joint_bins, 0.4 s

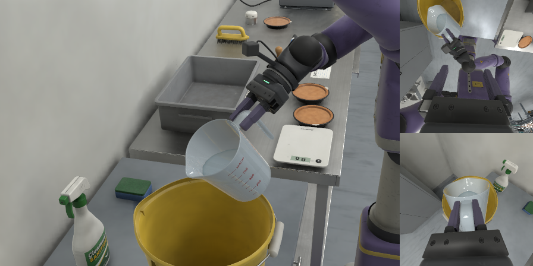R joints 48 3 -70 112 16 -71 -141, 325 170 455, 55 65 -53, 76 -65 1, 22. L joints 132 22 -91 72 125 -115 58, 320 77 702, 0 0 -100, 0 -100 0, 68. Torso joints 736. Camera 139 945 942, 28 -79 -54, -95 -29 -6

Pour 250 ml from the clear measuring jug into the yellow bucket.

130 128 128 127 132 128 126 1 128 128 128 128 128 128 128 255 128
